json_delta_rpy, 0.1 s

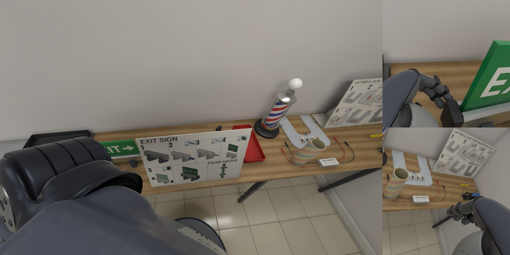R 459 -383 388, 0 0 -100, 100 0 0, 96, tips 15 -12 123, 21 106 124, 4 106 125, -13 107 122, -28 104 102. L 111 616 75, 47 -58 -66, -78 -63 0, 41, tips 15 -18 124, 24 -74 125, 6 -74 125, -10 -43 56, -22 -42 52. Base. Head 34 52. Camera 112 42 725, 51 34 -79, 56 -83 0

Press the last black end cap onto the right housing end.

{"left": {"grip": 0.53, "ring": {"ring_x": 0.1, "ring_y": -2.5, "ring_z": 0.7}, "little": {"little_x": 0.9, "little_y": 1.0, "little_z": 3.6}}}
